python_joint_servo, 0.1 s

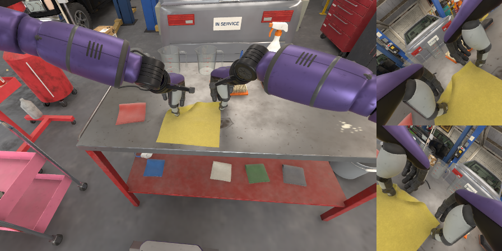R joints 60 41 -74 92 43 -52 38, 861 -245 914, 5 2 -100, 94 34 5, 40, tips 26 49 218, 37 115 220, 7 115 219, -22 116 213, -48 119 191. L joints 89 8 -117 86 43 -59 97, 819 -44 913, 5 -1 -100, -99 9 -5, 40, tips 26 -49 217, 37 -115 219, 7 -115 219, -22 -116 213, -48 -120 191. Torso joints 623. Camera 177 -187 1506, 66 10 -75, 9 -99 -6
right.servo_j([1.040, 0.707, -1.296, 1.609, 0.744, -0.901, 0.672])
right.gripper.move(0.040)
right.move_thumb(0.026, 0.049, 0.218)
right.move_index(0.037, 0.115, 0.220)
right.move_middle(0.007, 0.115, 0.219)
right.move_ring(-0.022, 0.116, 0.213)
right.move_little(-0.048, 0.119, 0.191)
left.servo_j([1.546, 0.135, -2.050, 1.494, 0.755, -1.024, 1.700])
left.gripper.move(0.040)
left.move_thumb(0.026, -0.049, 0.217)
left.move_index(0.037, -0.115, 0.219)
left.move_middle(0.007, -0.115, 0.219)
left.move_ring(-0.022, -0.116, 0.213)
left.move_little(-0.048, -0.120, 0.191)
torso.move(0.623)

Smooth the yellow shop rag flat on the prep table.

right.servo_j([1.047, 0.700, -1.294, 1.596, 0.754, -0.902, 0.661])
right.move_thumb(0.026, 0.048, 0.218)
right.move_index(0.036, 0.116, 0.219)
right.move_ring(-0.022, 0.117, 0.213)
left.servo_j([1.544, 0.142, -2.046, 1.474, 0.763, -1.008, 1.677])
left.move_thumb(0.026, -0.048, 0.217)
left.move_index(0.036, -0.115, 0.219)
